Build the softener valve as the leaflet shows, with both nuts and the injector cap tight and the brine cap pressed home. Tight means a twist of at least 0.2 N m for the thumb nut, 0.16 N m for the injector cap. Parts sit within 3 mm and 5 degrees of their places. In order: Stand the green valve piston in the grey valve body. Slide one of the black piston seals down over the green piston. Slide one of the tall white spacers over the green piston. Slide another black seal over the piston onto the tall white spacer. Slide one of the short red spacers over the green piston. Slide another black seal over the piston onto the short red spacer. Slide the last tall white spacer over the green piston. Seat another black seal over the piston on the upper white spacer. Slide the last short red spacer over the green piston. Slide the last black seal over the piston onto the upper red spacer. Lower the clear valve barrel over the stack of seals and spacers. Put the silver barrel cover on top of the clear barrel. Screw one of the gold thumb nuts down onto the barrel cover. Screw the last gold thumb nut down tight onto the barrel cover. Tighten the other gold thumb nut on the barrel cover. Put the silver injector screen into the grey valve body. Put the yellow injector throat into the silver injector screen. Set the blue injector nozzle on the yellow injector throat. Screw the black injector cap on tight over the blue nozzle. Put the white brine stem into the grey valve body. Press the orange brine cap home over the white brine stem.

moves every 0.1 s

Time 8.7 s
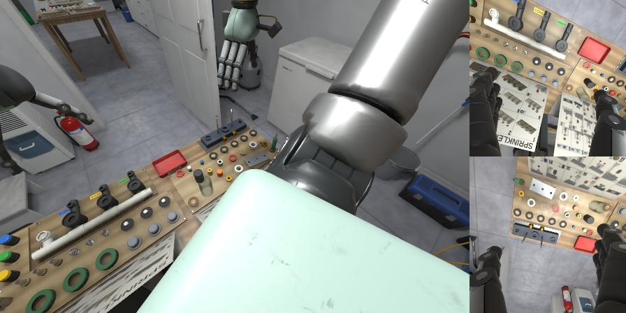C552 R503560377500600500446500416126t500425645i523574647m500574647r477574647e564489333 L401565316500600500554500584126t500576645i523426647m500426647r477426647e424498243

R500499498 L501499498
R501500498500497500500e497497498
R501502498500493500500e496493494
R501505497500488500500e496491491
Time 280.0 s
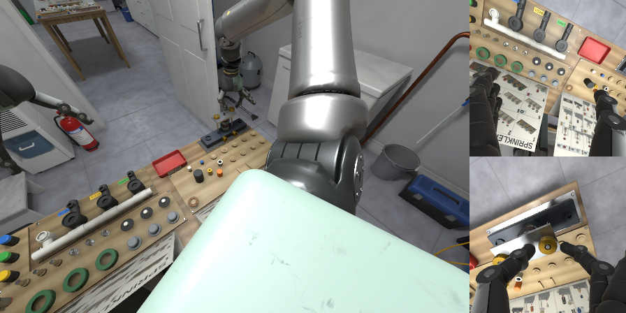C552 R494618418500600500591500541034t500473645i523602629m500525646r477601631e534509361 L401565316500600500554500584126t500576645i523426647m500426647r477426647e424498243

R501498498501449500500
R500498498500451500500
R500499498500461500500e490497498
R501500499500472501500
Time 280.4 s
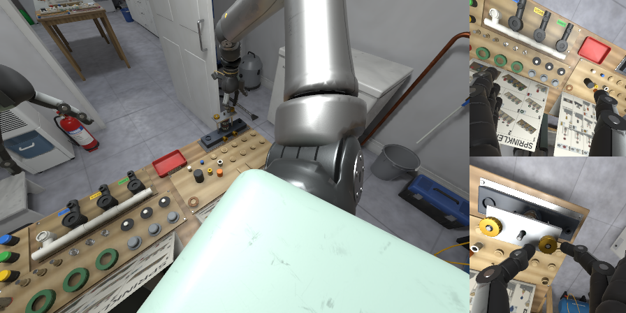C552 R494618418500600500543500590034t500473645i523602629m500525646r477601631e529504359 L401565316500600500554500584126t500576645i523426647m500426647r477426647e424498243

R501502499500485501500
R501504498
R500505498
R500504498
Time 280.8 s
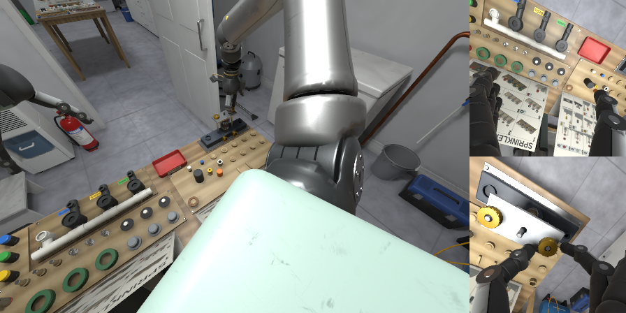C552 R494620418500600500530500595034t500473645i523602629m500525646r477601631e528505359 L401565316500600500554500584126t500576645i523426647m500426647r477426647e424498243

R500502498
hold
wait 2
Rt500504500m500497500r500502498
R500498499t500505500m500496500
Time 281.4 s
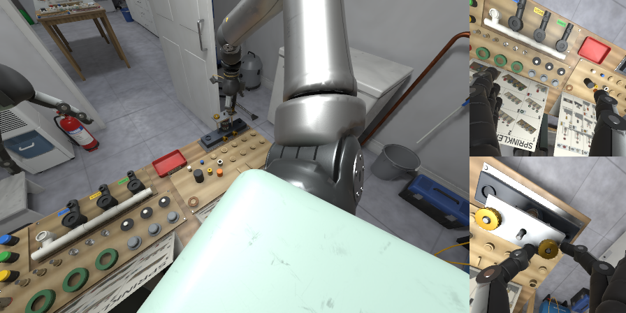C552 R494621418499600500530500595033t500474645i523602629m500525646r477601631e529505359 L401565316500600500554500584126t500576645i523426647m500426647r477426647e424498243

Rt500505500
Rt500505500m500496500r500502498
Rm500496500
R501498499500501500500t500503499m500496499r500502498
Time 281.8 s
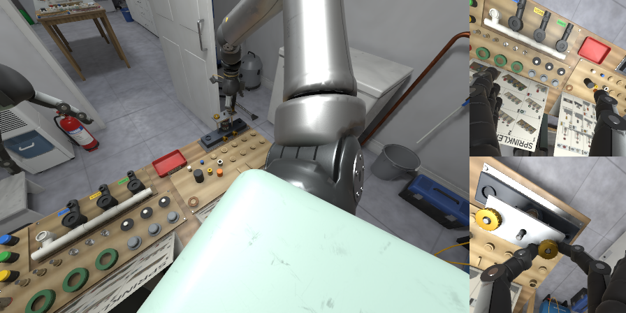C552 R494621418499600500531500595024t500479645i523602629m500521647r477600631e528505359 L401565316500600500554500584126t500576645i523426647m500426647r477426647e424498243

R501498499500508500500t500507498i500495504m500490497r500499500
R501499499500516500500t500511496i500494505m500485494r500496503
R501499499500526500500i500494505r500494505
R501498498500533500500t500512496i500494505m500485495r500495504
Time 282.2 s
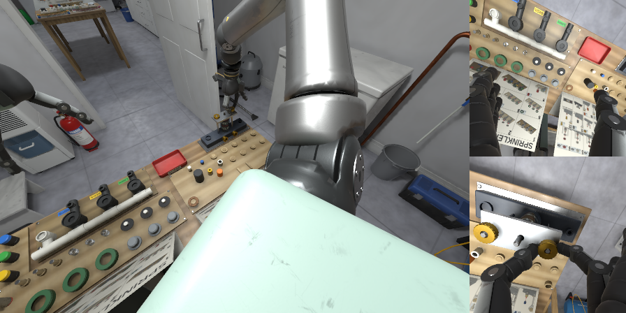C552 R494621418499600500552501585021t500479645i523598633m500519646r477594637e530507360 L401565316500600500554500584126t500576645i523426647m500426647r477426647e425498243

R501498498500536499500i500494505r500496503
R501498498500536499500i500493505
R501498498500536500500i500493504r500497502
R501498499500537500500i500493504
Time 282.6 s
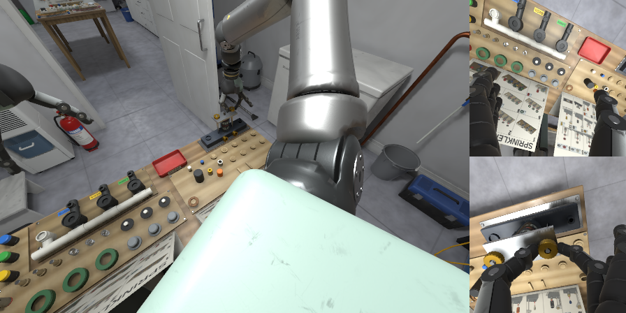C552 R494621418500600499589500546021t500480645i523590639m500519646r477590639e534510362 L401565316500600500554500584126t500576645i523426647m500426647r477426647e425498243

R501498499500537500500i500493504
R501498498501537500500t500511496i500493504
R501498498500537500500i500493504m500486495r500499501
R501499499500536500500
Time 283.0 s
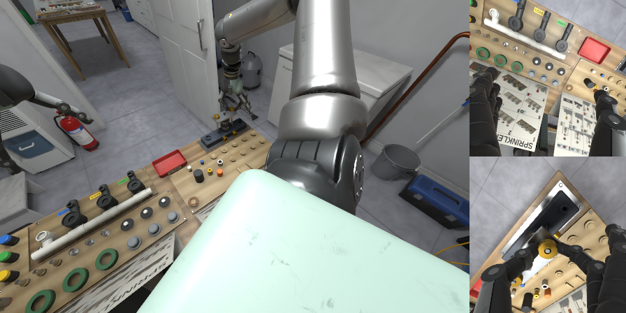C552 R494621418499600500599500484021t500480645i523581644m500519646r477589640e538514363 L401565316500600500554500584126t500576645i523426647m500426647r477426647e424498243

R501499499500537500500
R501499498500537500500e503512505
R501499498500537500500
R501498498500537500500
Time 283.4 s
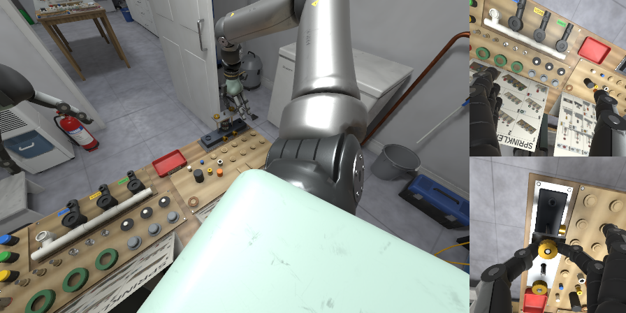C552 R494621418499600500575500434021t500480645i523580645m500519646r477587641e541518365 L401565316500600500554500584126t500576645i523426647m500426647r477426647e424498243

R501498498500536500500
R501499498500537500500
R501498498500537500500
R501498498500537500500
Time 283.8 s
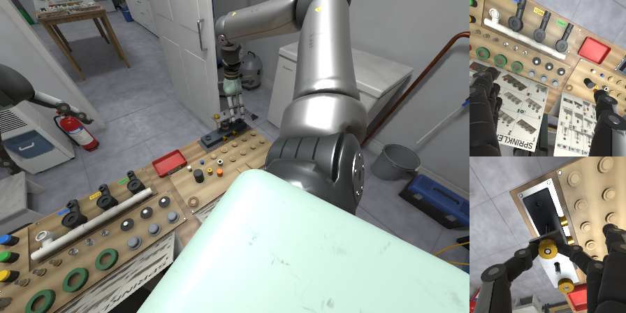C552 R494621418499600500528500404021t500480645i523580645m500519646r477587642e543521365 L401565316500600500554500584126t500576645i523426647m500426647r477426647e424498243

R501499498500536500500
R500498498499535500500
R500498498499529500500
R500498498500521500500
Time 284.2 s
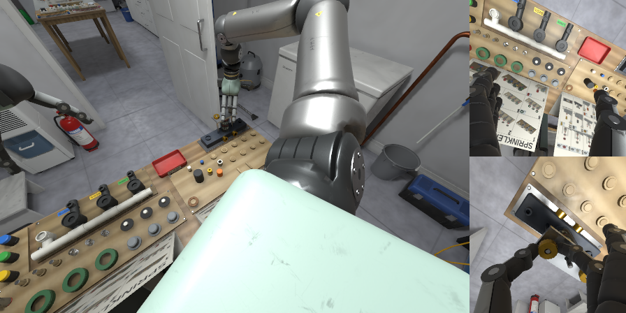C552 R494621418499600499481499402021t500480645i523580645m500519646r477587642e543524366 L401565316500600500554500584126t500576645i523426647m500426647r477426647e424498243

R500498498501511500500
hold
R500498498500500500500
hold
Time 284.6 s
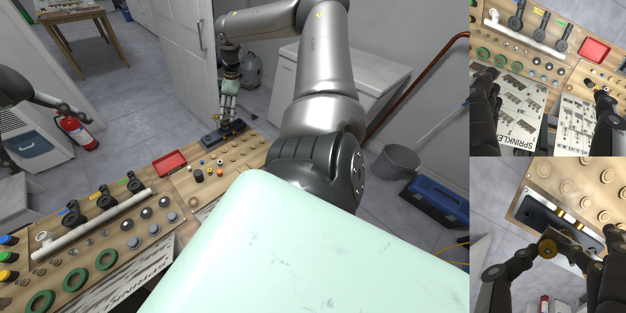C552 R494621418499600500475500403021t500480645i523580645m500519646r477587642e544524366 L401565316500600500554500584126t500576645i523426647m500426647r477426647e424498243

Rt500508497i500499500m500489496
Rt500503499m500496499
Rt500499500i500501500m500501500r500501500
Ri500501500
Rt500499500m500501500
Rt500499500m500501500
Rt500497500m500503500r500499501
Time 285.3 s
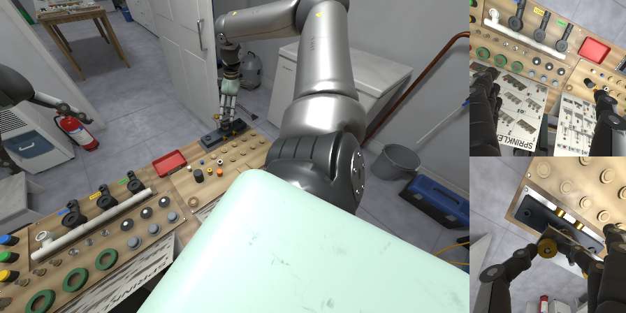C552 R494621418499600500475500403025t500478645i523580645m500521646r477587641e543524366 L401565316500600500554500584126t500576645i523426647m500426647r477426647e424498243

Rt500496500m500504500r500500501
R501499498m500503500r500499501
Ri500510494r500507495
R501498498i500516490m500501500r500510493
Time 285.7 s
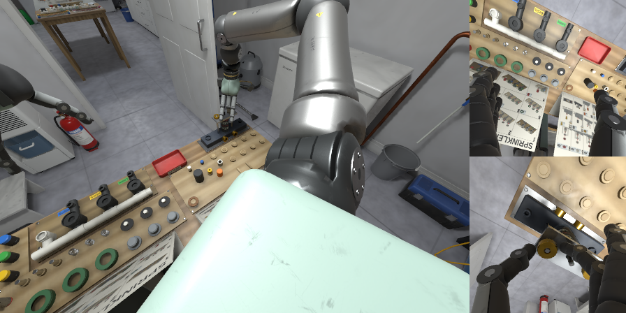C552 R494621418499600500475500403032t500474645i523584643m500524647r477589640e544524366 L401565316500600500554500584126t500576645i523426647m500426647r477426647e424498243

R501494499i500517489r500508494e497501501
R501490499500498500500i500513491r500510492
R501492499500490500500i500509493r500508493
R501496498500478500500r500507494
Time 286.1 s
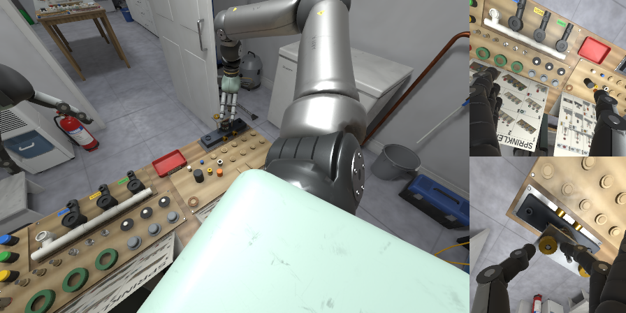C552 R494618418500600499486499401033t500474645i523600632m500525647r477599632e544524366 L401565316500600500554500584126t500576645i523426647m500426647r477426647e424498243

R500498498500465500500i500503497r500504496
R500498498501454500500
R501499498501450500500
R501499498500449500500i500503497r500501499e492492499
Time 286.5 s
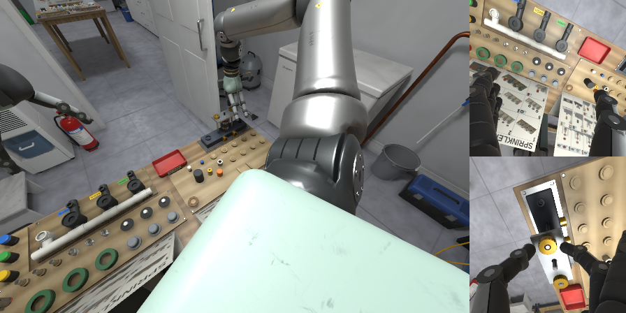C552 R494618418500600500552500415033t500474645i523599632m500525647r477602629e542519365 L401565316500600500554500584126t500576645i523426647m500426647r477426647e424498243

R501499499500449500500
R500499499500450500500
R500498498500449500500
R500498498501449501500
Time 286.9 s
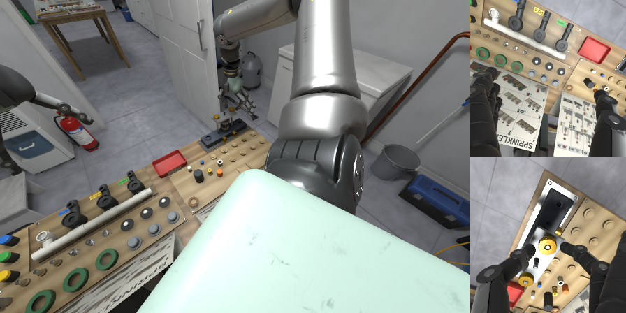C552 R494619418500600499597499475033t500474645i523600632m500525647r477602629e538515364 L401565316500600500554500584126t500576645i523426647m500426647r477426647e424498243

R501498498501450501500
R501498498500449500500e489491497
R500498499500449500500
R500499499500449500500
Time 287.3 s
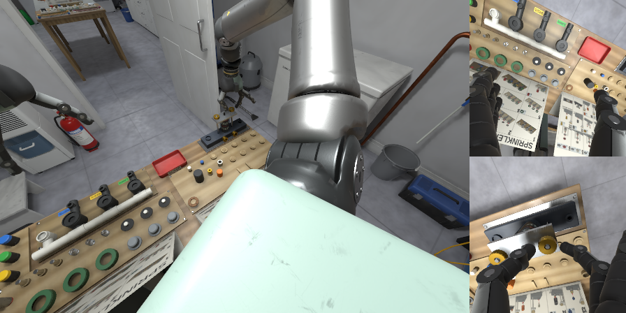C552 R494618418500600500587500550033t500474645i523600632m500525647r477602629e535510362 L401565316500600500554500584126t500576645i523426647m500426647r477426647e424498243

R500499498501450500500
R500498498500451500500
R501498498500460501500
R501499498500472501500
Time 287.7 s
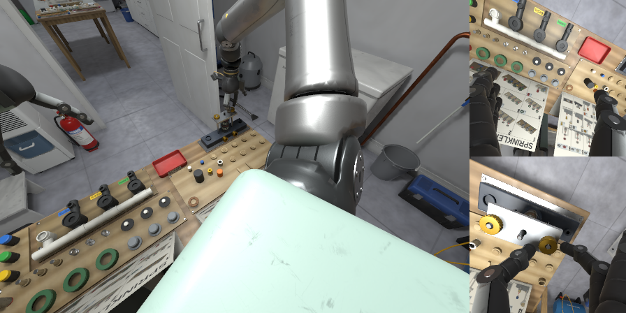C552 R494619418500600500538500592033t500474645i523600632m500525647r477602629e530505359 L401565316500600500554500584126t500576645i523426647m500426647r477426647e424498243

R501502499500485500500
R501504499
R501505499
R500504498501500500500
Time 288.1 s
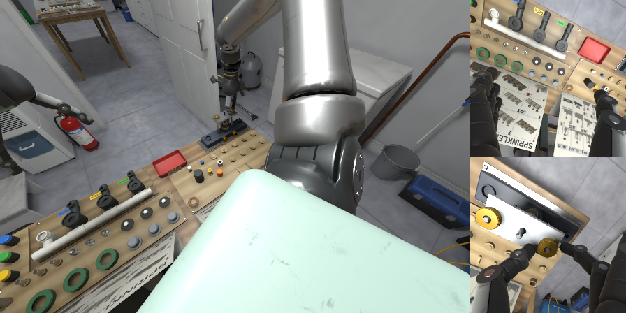C552 R494620418500600499530501595033t500474645i523600632m500525647r477602629e528505359 L401565316500600500554500584126t500576645i523426647m500426647r477426647e424498243

R500501498
hold
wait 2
Rt500502500i500503497m500498500
R501499499t500506500m500495500
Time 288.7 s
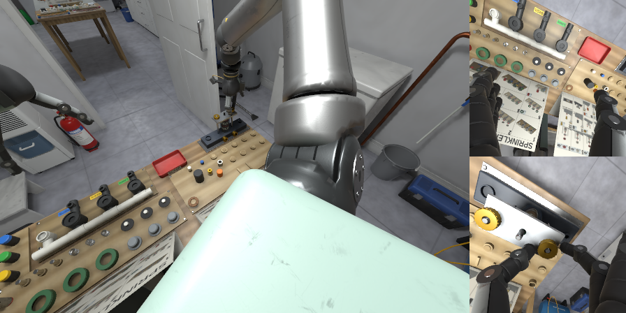C552 R494621418500600500530500595033t500474645i523600632m500525647r477602629e528506359 L401565316500600500554500584126t500576645i523426647m500426647r477426647e424498243

R501500499
Rt500505500i500503497m500495500
Rt500502499m500498499
Rt500505498i500502498m500493498r500499502
Rt500509496i500499501m500487495r500496503
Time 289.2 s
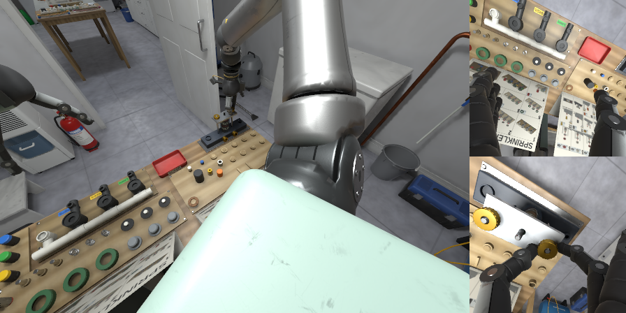C552 R494621418500600500530500595023t500479645i523599633m500520646r477602629e528506360 L401565316500600500554500584126t500576645i523426647m500426647r477426647e424498243

Rt500510496i500496504m500485494r500494505
Ri500494505m500486495r500494505
Rt500511497i500494505m500486495r500494505
Ri500494504r500494505
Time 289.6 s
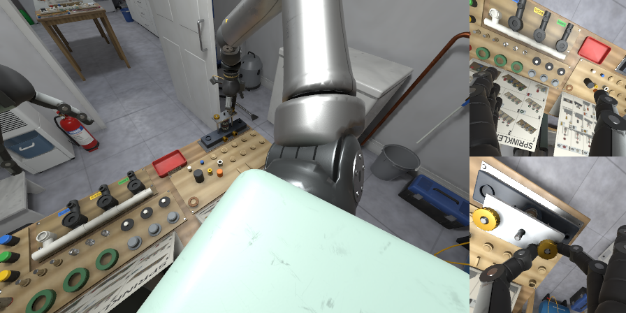C552 R494621418500600500530500595021t500479644i523593637m500519646r477595635e528506360 L401565316500600500554500584126t500576645i523426647m500426647r477426647e424498243

Rr500493505
R500498499500501500500r500493504
R500498499500508500500r500493504
R500498499500516500500r500493504
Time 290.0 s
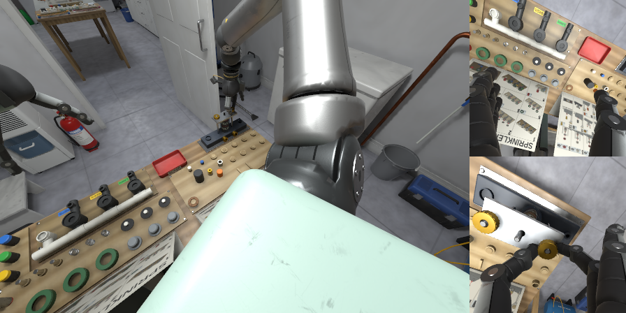C552 R494621418500600500538500592021t500479645i523585643m500519646r477587640e528506360 L401565316500600500554500584126t500576645i523426647m500426647r477426647e424498243

R501498499500526500500r500493504
R501498499500533500500i500504497r500493504e510511506
R501498499500536500500
R501498499500537500500
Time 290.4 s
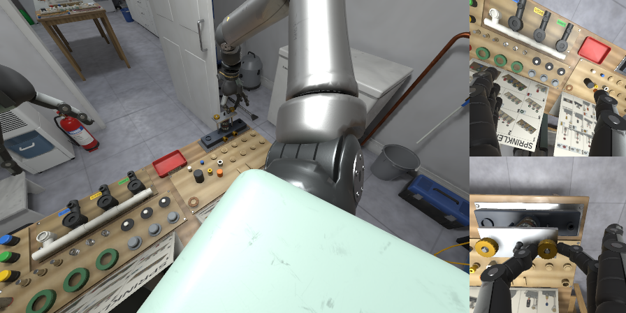C552 R494622418500600499577501563021t500479645i523584643m500518646r477580644e533510362 L401566316500600500554500584126t500576645i523426647m500426647r477426647e424498243

R501498499501537500500
R501498499501537500500
R501498499500537500500
R501498499500537500500
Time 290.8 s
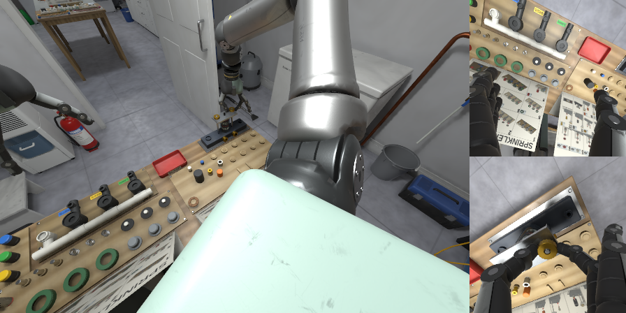C552 R494622418500600500599500512021t500479645i523584643m500518646r477579645e537513363 L401566316500600500554500584126t500576645i523426647m500426647r477426647e424498243

R501498499500537500500
R501498499500537500500
R501498499500536499500
R501498499500537499500
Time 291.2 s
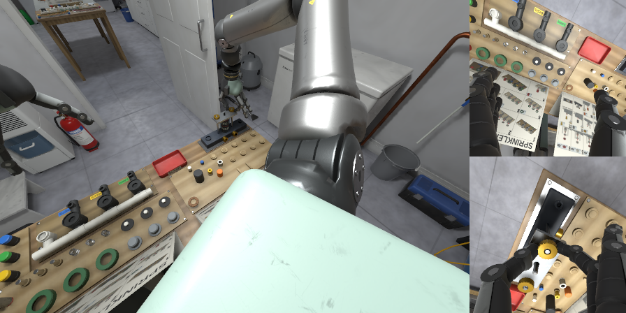C552 R494622418500600500590500457021t500479645i523584643m500519646r477579645e539517364 L401566316500600500554500584126t500576645i523426647m500426647r477426647e424498243

R501498498500537500500
R501498498500536500500
R501498498500537500500e502512504
R501498498500537500500
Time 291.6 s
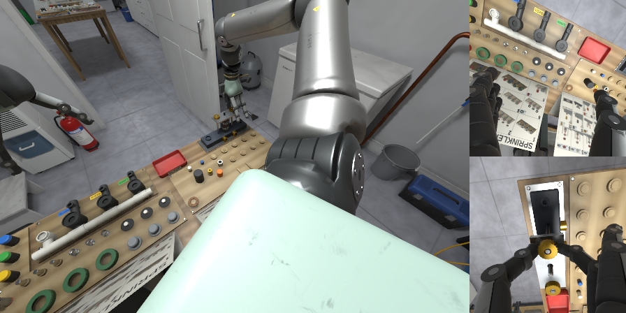C552 R494621418500600500559500419021t500480645i523584643m500519646r477579645e542521365 L401565316500600500554500584126t500576645i523426647m500426647r477426647e424498243

R501498498500536500500
R501498498500537499500
R501498498500537500500
R501498498500535500500
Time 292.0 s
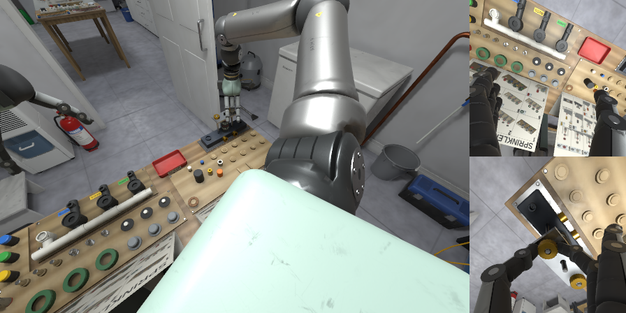C552 R494621418499600500501500400021t500480645i523584643m500519646r477579645e544524366 L401565316500600500554500584126t500576645i523426647m500426647r477426647e424498243

R501498498500529500500
R501498498500521500500
R501498498500511500500
hold
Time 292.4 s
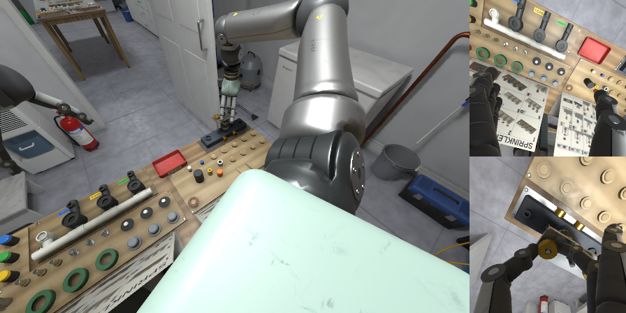C552 R494621418500600500475500403021t500480645i523584643m500519646r477579645e544526367 L401565316500600500554500584126t500576645i523426647m500426647r477426647e424498243

R501498498500500500500
hold
Rt500508497i500504497m500489496r500499500
Rt500503499i500502499m500496499
Rt500499500i500501500m500501500r500501500
Rr500501500
Rt500499500m500501500
Rt500499500
Rt500496500i500503498m500503500r500504498
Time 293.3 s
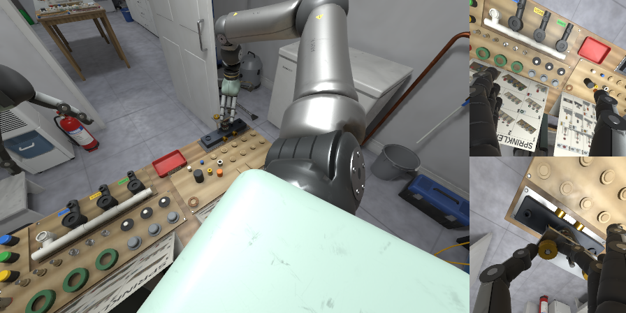C552 R494621418500600499475499403026t500478645i523584643m500521646r477580645e544526367 L401565316500600500554500584126t500576645i523426647m500426647r477426647e424498243

Rt500495500m500504500
Rm500503500
Ri500509494r500511493
Rt500499500i500511492m500501500r500514490
